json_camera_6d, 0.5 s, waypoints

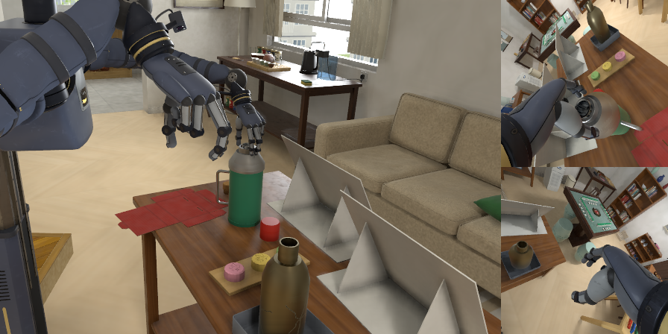R -86 -34 674, -5 93 38, 90 21 -39, 65, tips 15 7 124, 24 86 126, 6 86 126, -10 40 66, -22 39 60. L -14 -66 1431, -5 92 39, -53 -35 77, 78, tips 15 0 125, 24 -93 125, 6 -93 125, -10 -40 66, -22 -39 59. Camera 749, 5 -92 -38
{"right": {"position": [-0.086, -0.034, 0.674], "rotation": [0.435, -0.318, 0.842, 0.899, 0.206, -0.387], "gripper": 0.065, "thumb": [0.015, 0.007, 0.124], "index": [0.024, 0.086, 0.126], "middle": [0.006, 0.086, 0.126], "ring": [-0.010, 0.040, 0.066], "little": [-0.022, 0.039, 0.060]}, "left": {"position": [-0.014, -0.066, 1.431], "rotation": [-0.846, 0.167, -0.507, -0.531, -0.351, 0.771], "gripper": 0.078, "thumb": [0.015, 0.000, 0.125], "index": [0.024, -0.093, 0.125], "middle": [0.006, -0.093, 0.125], "ring": [-0.010, -0.040, 0.066], "little": [-0.022, -0.039, 0.059]}}

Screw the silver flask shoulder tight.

{"right": {"position": [-0.087, -0.034, 0.674], "rotation": [0.435, -0.317, 0.842, 0.899, 0.205, -0.387], "gripper": 0.064, "thumb": [0.015, 0.007, 0.124], "index": [0.024, 0.086, 0.125], "middle": [0.006, 0.086, 0.126], "ring": [-0.010, 0.041, 0.064], "little": [-0.021, 0.039, 0.059]}, "left": {"position": [-0.014, -0.066, 1.431], "rotation": [-0.297, 0.352, -0.888, -0.954, -0.157, 0.256], "gripper": 0.079, "thumb": [0.016, 0.001, 0.124], "index": [0.024, -0.093, 0.125], "middle": [0.006, -0.094, 0.125], "ring": [-0.010, -0.040, 0.066], "little": [-0.021, -0.038, 0.058]}}
